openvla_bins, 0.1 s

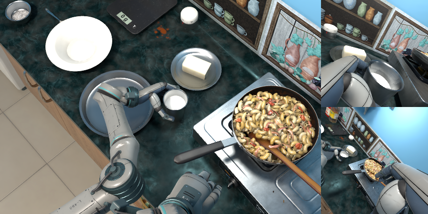R 48 187 862, 3 46 89, 52 -77 38, 93, tips 15 -10 122, 21 103 119, 4 105 123, -13 105 119, -28 101 98. L 55 -2 1387, 79 59 14, -51 77 -39, 66, tips 15 -3 122, 21 -85 123, 4 -83 123, -12 -86 120, -28 -88 105. Camera 1286, -3 -46 -89

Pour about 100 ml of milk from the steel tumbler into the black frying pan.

128 128 128 128 128 128 255 128 128 128 128 128 128 128 128 128 128 128 128 128 128 128 128 128 128 128 128 128 177 128 128 128 128 128 128 128 129 128 128 129 128 128 130 128
